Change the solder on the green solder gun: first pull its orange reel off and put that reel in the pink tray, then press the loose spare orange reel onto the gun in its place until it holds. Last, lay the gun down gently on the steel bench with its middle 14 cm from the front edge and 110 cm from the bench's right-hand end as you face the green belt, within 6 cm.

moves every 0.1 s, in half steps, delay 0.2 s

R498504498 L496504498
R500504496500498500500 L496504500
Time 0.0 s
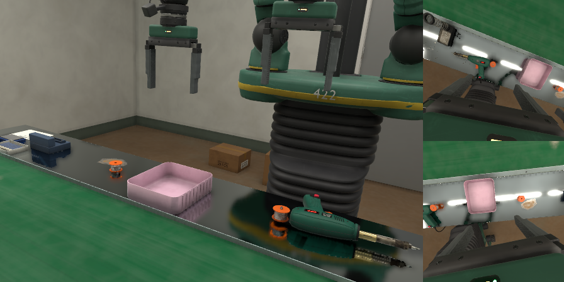C517 R476531460500600499407500538110e521422499 L541519415500600500408500538110e599430454

R503510492498494498496 L498510500498500500496
R511516483496486496500 L500518500496498500500
R519522477492480497496 L502526502496496500496
R528528470490476495500 L506534504494496500500
R536532466488470495496 L510540503492496503496e536474528
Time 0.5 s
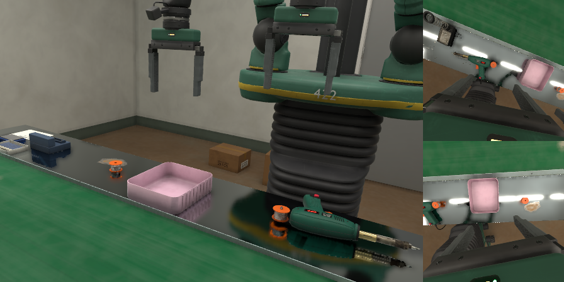C517 R478533458501600497405502531102e521422499 L542522415499600498407500537102e599430455

R538534461488468495500 L512544505492496503500e538474526
R540536461488468495496 L510544505492496503496
R539536459488468493500 L508542505492496503500
R538536461488468493496 L510542503492496503497
R538534461486468493500 L510544503492496503500e526480524
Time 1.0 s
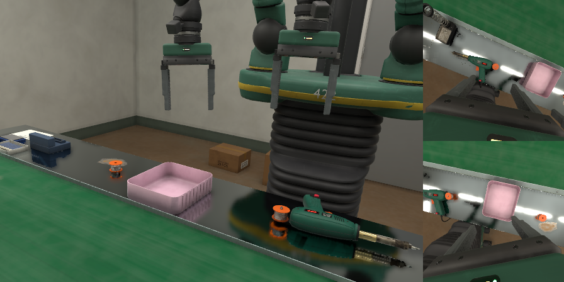C517 R489541449508599488400508503094e519424496 L546532417497600491406500534094e601428455

R540532461486468493496 L510544505492494503496e524482523
R540532463486468495500 L512544505492494501500e520482523
R540532463486466495496 L510542507492496501496e518484523
R540534463488466493500 L510542507492496503500e517484521
R540534461488468493500 L510544505492496503500e513486521
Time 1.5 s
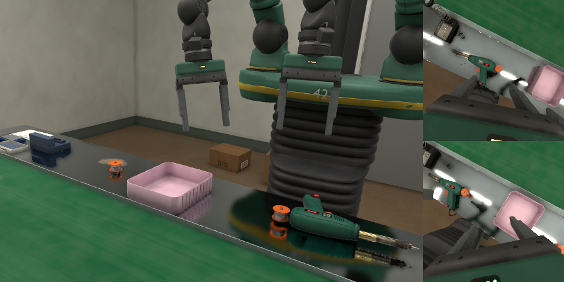C517 R500550440518596480405512472082e513427492 L550544419496599484404501529083e601428456

R530524470490476495500 L506534504494496502500e515486517
R513512485 L502516500e523484515
R502504494498498498496 L500504498500500498496e527484512
R509510489496492496500 L500512500498500500500e517486519
R524524474492480495500 L504530502494498500500
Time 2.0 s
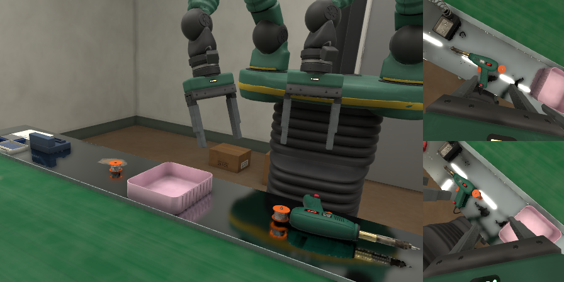C517 R508556434526594478413513453078e507432488 L553551420495598479404500527079e601429454

R524524474492480497500 L504530504494496500500
R511512483494488498500 L500516500e513484521
R502504494496496498496 L500504498500500500496e525482510
R509510487496492498500 L504512500498500500500e517484517
R526524474492480497500 L506528502494498500500e502488526
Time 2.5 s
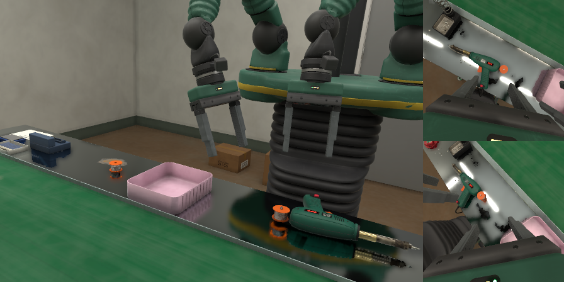C517 R512559430531592476420512442074e503436485 L554555421495597476403501525075e599430453

R526524472492480495500 L504530502494496500500e502490524
R511512483496490496500 L500516500e513486517
R499504492498498498496 L498504500500500500496e521482513
R511510489496490498500 L502512500498500500500e511484517
R527524476492478497500 L506528502494498502500e494490526
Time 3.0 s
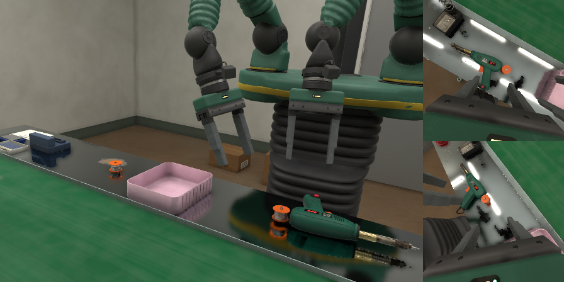C517 R517562426535590476427511432070e500440483 L556560421495596473403501523071e598432451

R524524474492480495500 L504530502e496490526
R509514483496490496500 L500514500498498500500e509488517
L498504500e521484509
R509508489496492498496 L500508500498498500496e513486513
R527522476492480497500 L504526502494498502500e492492525
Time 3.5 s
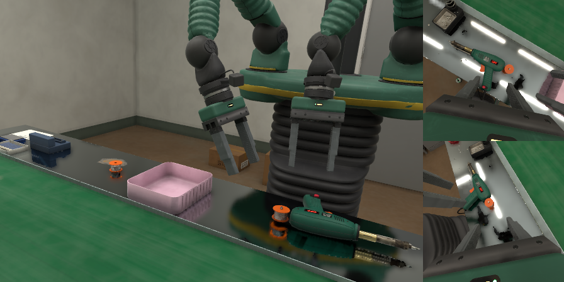C517 R521566423540589477437509423070e496445480 L557564422494595470402501522071e596434449

R526524472492478497500 L504530502494498502500e488494527
R513514483 L500518502498498500500e503490516
R502504494498498498500 Le518486505
R507508491496494498495 L498506500498498500496
R523522478492482497500 L504524502496498500500e495498510
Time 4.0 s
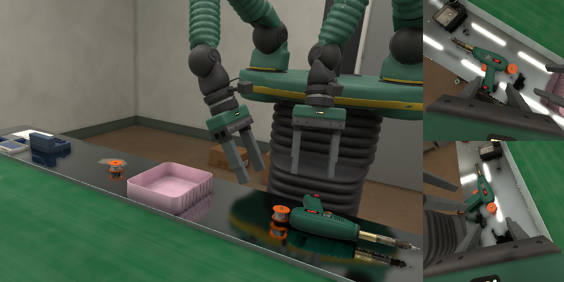C517 R526569419545587478446506416066e494450476 L559569423493594467402500520067e594436448

R532530468490474495500 L508536503494496500500
R530528468492474495500 L506534504494496502500
R523522476492480495497 L502526504496498502497
R515514485494488496500 L500518504496498500500
R507510491496494498500 L500510502
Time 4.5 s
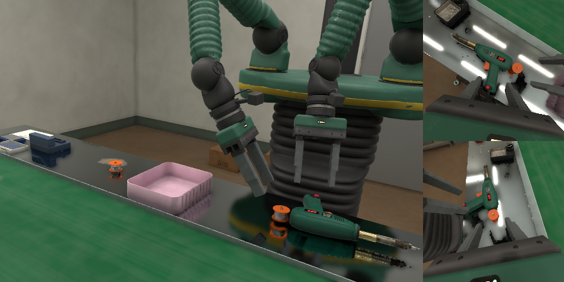C517 R533574414551584481463502407058e492457472 L562575424493593463401500517060e590440445

hold
R498504494
hold
hold
hold
hold
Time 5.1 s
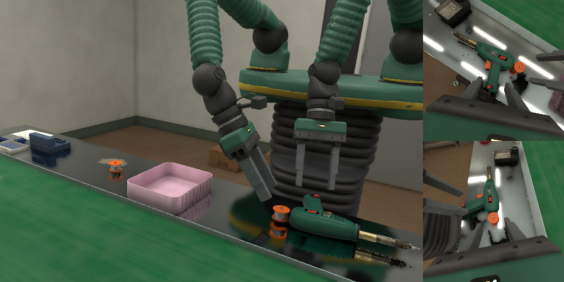C517 R535576413553583481467500406058e491461470 L562577424493592461401500516060e588442445

R496504494 L492504497
R495506492
hold
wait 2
L496506498
L494512496
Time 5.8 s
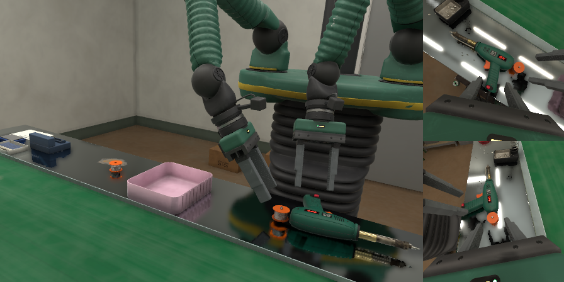C517 R534576413553583481467500406058e491461470 L562577424493592461401500516060e588442444

L493516492
L495520490
L495526488500498500500
L495530488
L495530488500498500500
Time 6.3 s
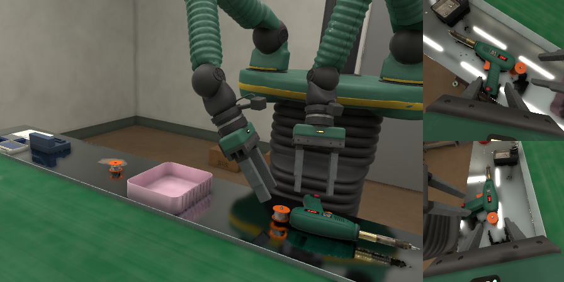C517 R534576413553583481466500406058e491461470 L562581423493592461401500516060e587445443

L495530488
L495526490500498500500
L495522490
L495518492
L496512494
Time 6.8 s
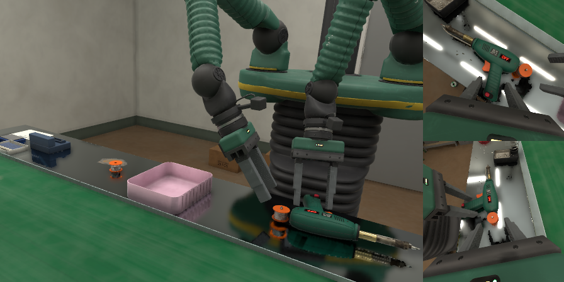C517 R534576413553583481466500406058e491461470 L561588420494592461401500514060e584451438

hold
hold
hold
L496502498500500500460
L496504498502500500460
L496504500502500498460
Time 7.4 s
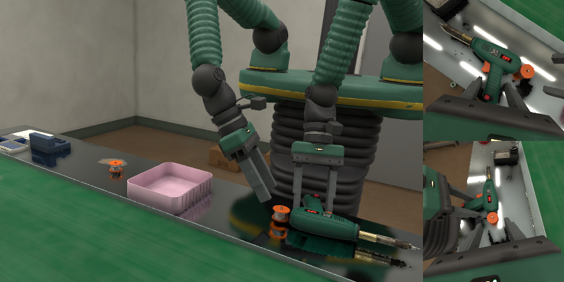C517 R534576413553583481467500406058e491461470 L561589419494592461401499514060e583454437

L496502498500500498460
L494502500500500500490
L496502498500500500490
L496502498500498500490
hold
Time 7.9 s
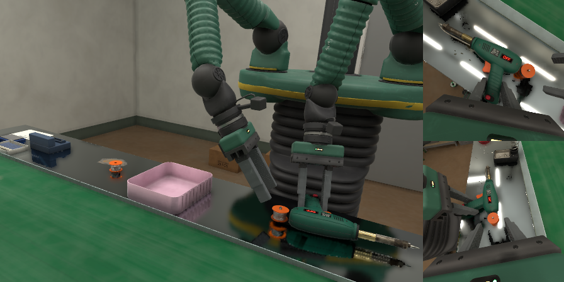C517 R534576413553583481467500406058e491461470 L561589420494592462401499515038e583454437

hold
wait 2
R500506496
R502510494
R506516494
R509520491498500500500
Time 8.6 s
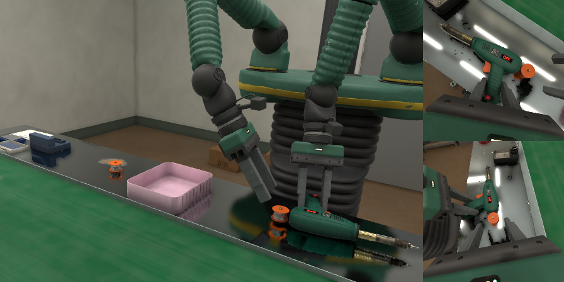C517 R534576413553583481467500406058e491461470 L561589419494592461401499514038e583454437

R513524489
R515528489498500500500
R517528489
R517526489498500500500
R513524491
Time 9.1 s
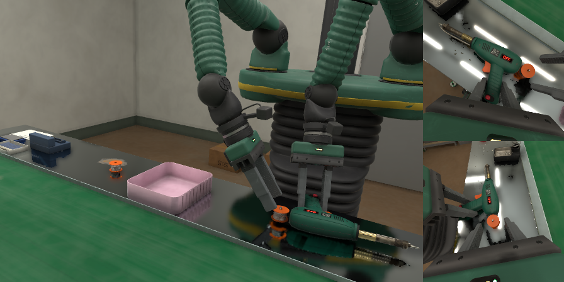C517 R538581411553583480467499406058e491465467 L561589419494592461401499514038e583454437

R509520491498500500500
R508516493
R504510494
hold
hold
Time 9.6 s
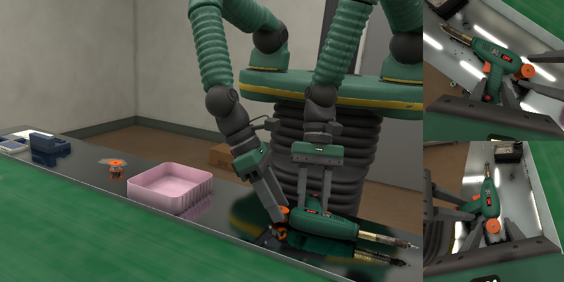C517 R542586410552583480467498406058e492470464 L561589419494592461401499514038e583454437

R498504498500500500460
R498504498500500500460
R498504496500500500460
R498504496500500500464
hold
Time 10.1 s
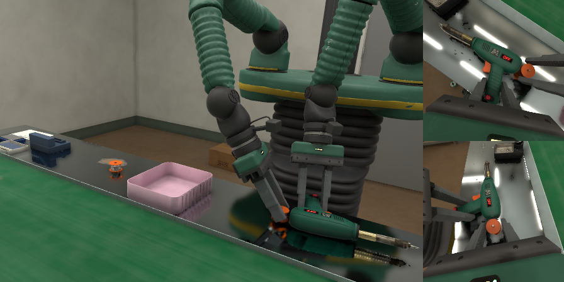C517 R542586410552583479467497406036e492470464 L561589419494592461401499514038e583454437

hold
R498502496
R498498496
R498496496
R500496496
R500496496
R498494496
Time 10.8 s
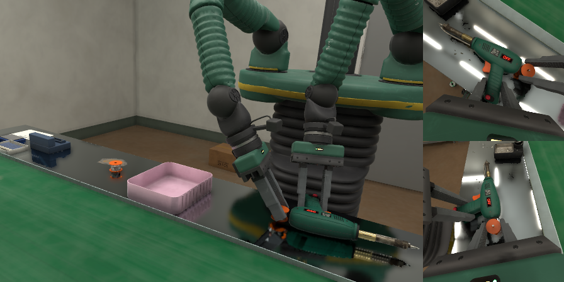C517 R542586409551583479467497406035e492469464 L561589419493592461401499514038e584453437

R496494498
R496498498
hold
R498502496
hold
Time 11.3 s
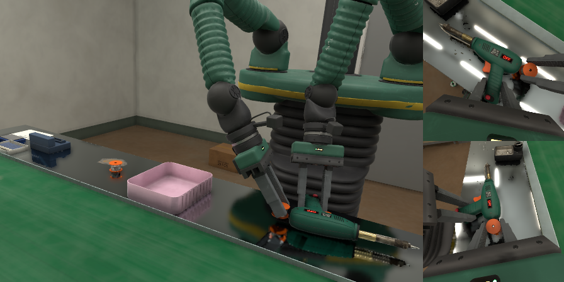C517 R542584410552583479467497406035e492468465 L561589419494592462401499514038e583454437

hold
R498500496
R498494496
R498490496
R498486498
R498484498
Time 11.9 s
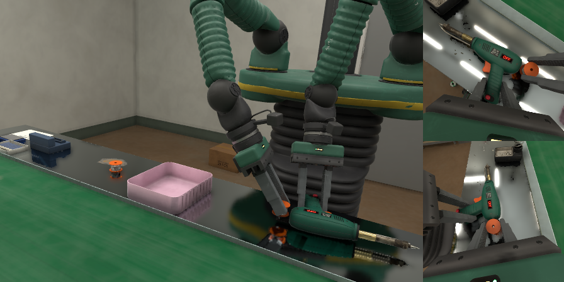C517 R542583410552583479467497406035e492467465 L561589419494592462401499514038e583454437

R498482498
R494482498
R490482499
R484478503
R476472508
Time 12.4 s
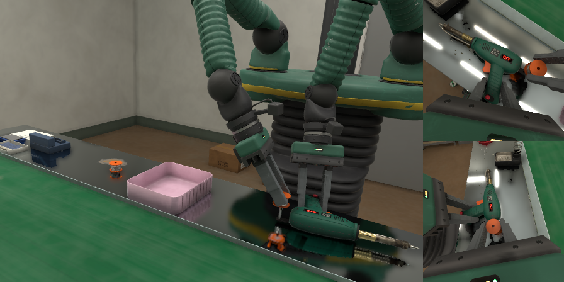C517 R542577410552583479467497406035e493463467 L561589419494592462401499514038e583454437

R469474510500502498500
R463484512
R457494515502504498500
R453498517502508498500
R449500519502510500500e489466545
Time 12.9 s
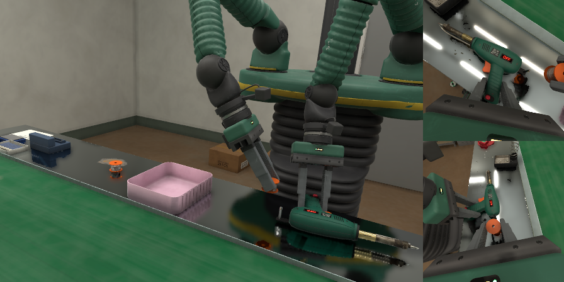C517 R535571413552583478466497406035e491457473 L561589419494592462401499514038e583454437

R447502519502508500500e491466545
R445502522502508498500e487470547
R443502522500508498500
R441502524500510500500
R441504524502510500500
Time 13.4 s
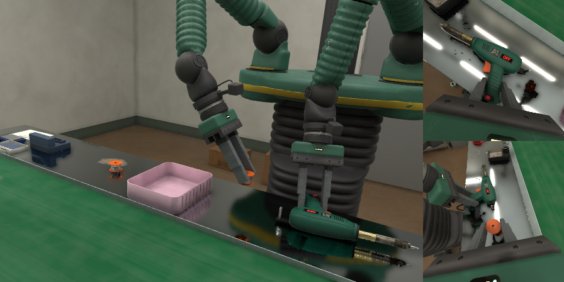C517 R522570420551583475458499409035e486456480 L561589419494592462401499514038e583454437

R441504522502508498500
R441504522502508498500
R441504520500508500500
R441502520500508500500
R441504520502508500500
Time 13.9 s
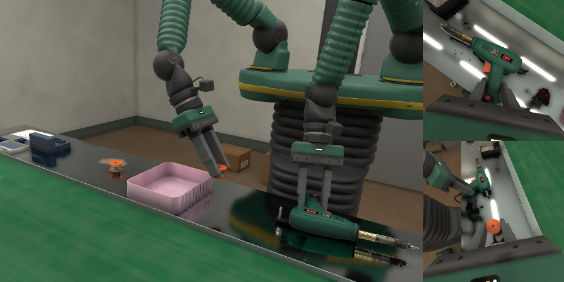C517 R507571427549583472451500413035e481455488 L561589419494592462401499514038e583454437

R443508520502506498500
R439514518
R439522520
R443530520
R453534515
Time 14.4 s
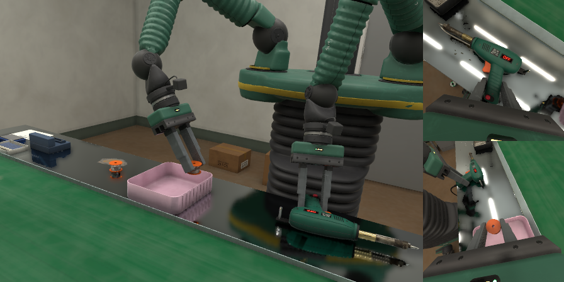C517 R492572433548583470447500415035e477457494 L561589419494592462401499514038e583454437

R470540506
R486546501500502502500
R494546498
R496542498
R496534496
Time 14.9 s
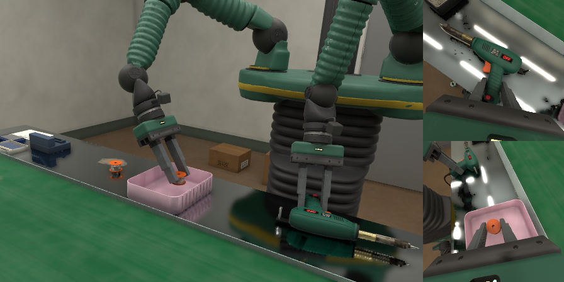C517 R484582436548583470446500416035e473466495 L561589419494592462401499514038e583454437

R496524496
R496514498
hold
hold
hold
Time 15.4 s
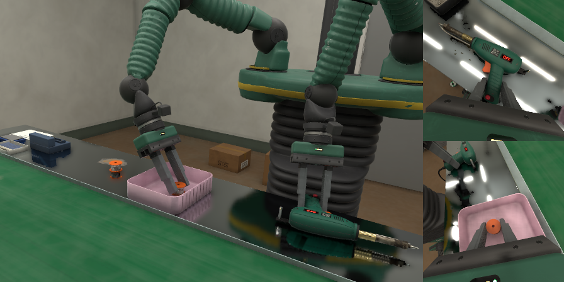C517 R484587436547583470446500416035e471471494 L561589419494592461401499514038e583454437

R496506496
R496510496500500498523
hold
L496502498500500498500
hold
hold
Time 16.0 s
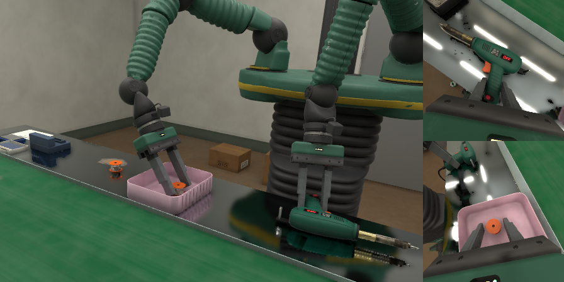C517 R484588436548583470446500416057e471472494 L561589419494592461401499514038e583454437

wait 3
R496504498
hold
hold
R496496498
R494484498
R492472499e514446523
R490462501
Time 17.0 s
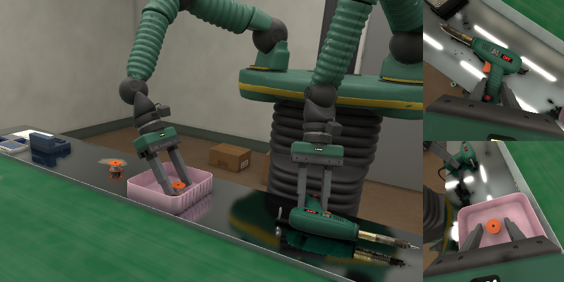C517 R484588436548583470446500416058e471472495 L561589419494592462401500514038e583454437

R486458503
R478458507
R467462516
R455466523
R448478527500502500500
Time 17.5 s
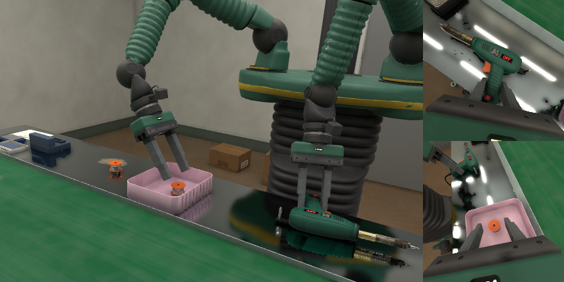C517 R482577437547583470446500416058e474463497 L561589419494592462401500514038e583454437

R448490529500506500500
R448500531500512498500
R448504531500516498500
R448508535500518500500
R446508538500518500500
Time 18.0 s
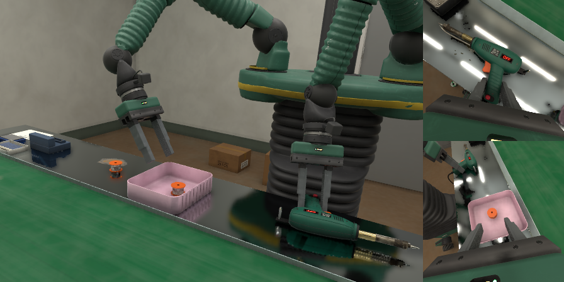C517 R470571445546583468442500418058e473461503 L561589419494592462401500514038e583454437

R446508538500518500500
R448510535500518500500
R446510536500518500500
R444510536500518500500
R446512534500512500500
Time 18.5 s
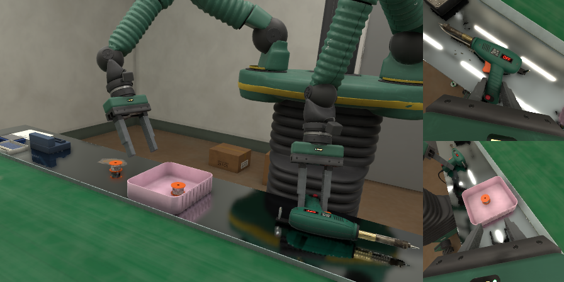C517 R457572455540583461430500429058e471462512 L561589419494592462401500514038e583454437

R448516531500506500500
R450524529
R450530527500502500500
R455530523
R463528518
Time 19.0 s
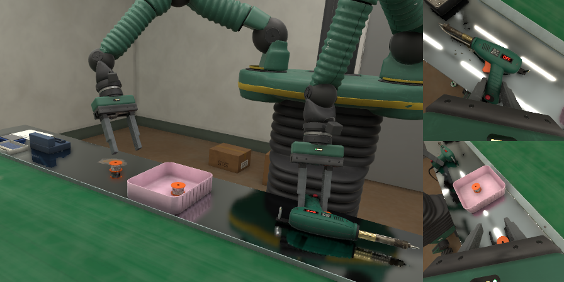C517 R444575465536583457423500436058e468468517 L561589419494592462401500514038e583454437

R475522512
R482516505
R488510503
hold
hold
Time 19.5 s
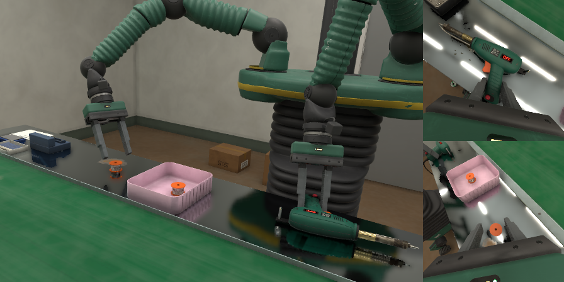C517 R437580469536583457423500436058e466476518 L561589419494592462401500514038e583454437

hold
R496508498
R496512498
R496518498
R496522498500500500497
R498526498
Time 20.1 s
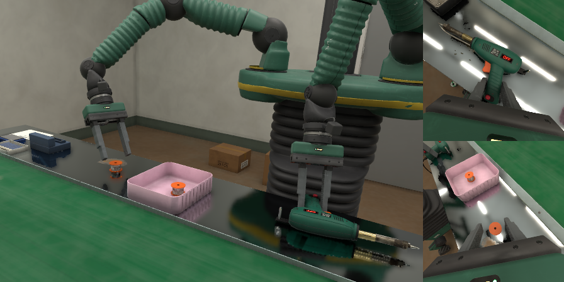C517 R437581470536583457423500436058e465477518 L561589419494592462401500514038e583454437

R496528498
R494526500
R494524500
R494518498
R496512498
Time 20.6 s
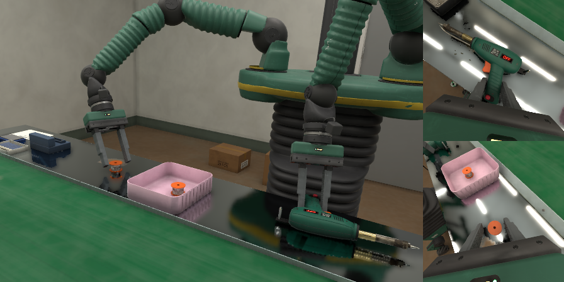C517 R437587470536583457423500436055e465481518 L561589419494592462401500514038e583454437

hold
hold
hold
R494506498500500498460
R494506498500500498460
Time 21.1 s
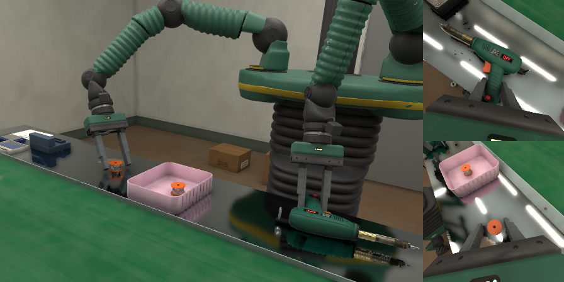C517 R437589470535583457423500436055e464482518 L561589419494592462401500514038e583454437

R494504498500500500460
R496504500500500500465
hold
hold
hold
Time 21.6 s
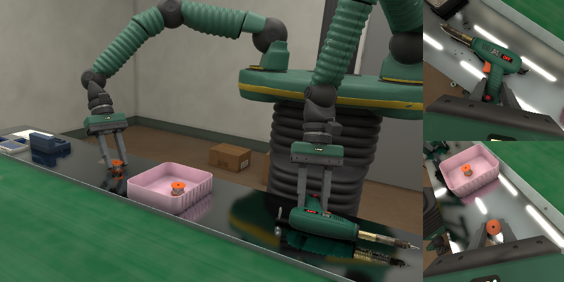C517 R437589470536583457423500436034e464483518 L561589419494592462401500514038e583454437

R494504498
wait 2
R496492498
R496480498
R496464496
R500454494e517432517
R513448487
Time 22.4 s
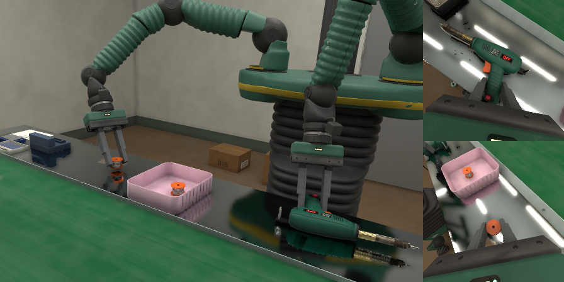C517 R437585470536583457423500436034e465480518 L561589419494592462401500514038e583454437

R531450478
R550460467
R563474458500498498500
R567488458500494498500
R564498460500488500500
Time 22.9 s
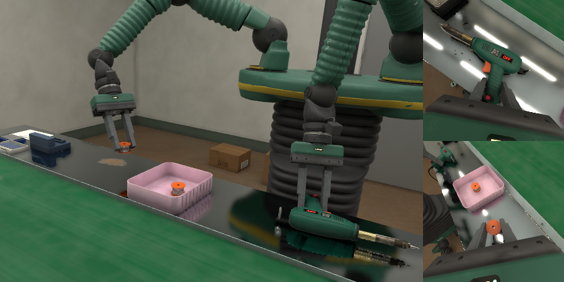C517 R446572464535583457423500436034e469466517 L561589419494592462401500514038e583454437

R562502460500486500500
R561502458500486498500
R561502458498488498500
R561504456498486500500
R563504458500486500500
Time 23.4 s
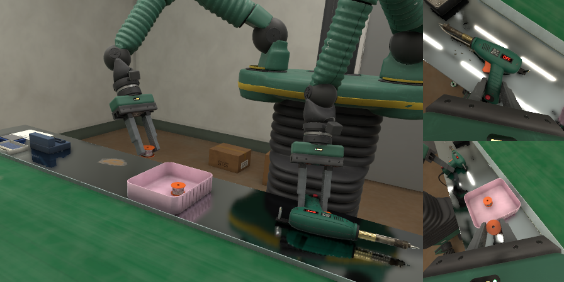C517 R464571453540583460430500429034e472459512 L561589419494592462401500514038e583454437

R563504456500486500500
R565504454500488500500
R565504456500488500500
R565502456498486500500
R565502454498486500500e523472482
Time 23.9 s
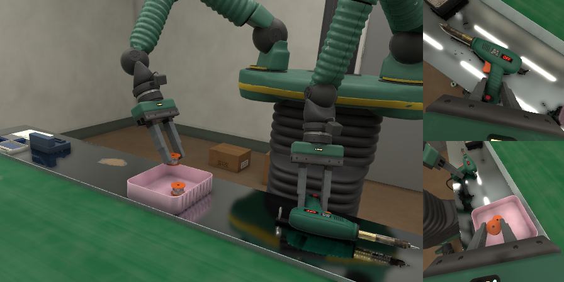C517 R482571442544583465439499421034e475456504 L561589419494592462401500514038e583454437

R565502456500488500500
R565502456500488500500
R567502456498488498500
R569502457498486498500
R565502458498486500500
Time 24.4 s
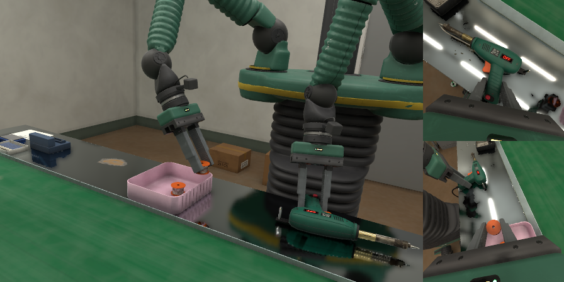C517 R501571430547583470449498414034e479455493 L561589419494592462401500514038e583454437

R565502458500488500500
R566504460500488500500
R566504464498486500500
R566504466498486500500
R568504466500488500500
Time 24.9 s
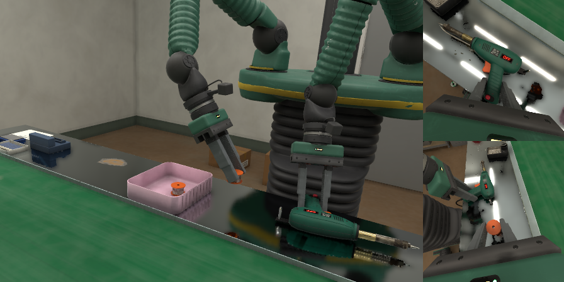C517 R519571420550583476460498408034e484456482 L561589419494592462401500514038e583454437

R570510463
R568516466e533486476
R554524472498500498500e525492482
R535530480e513498489
R517530487e502498498
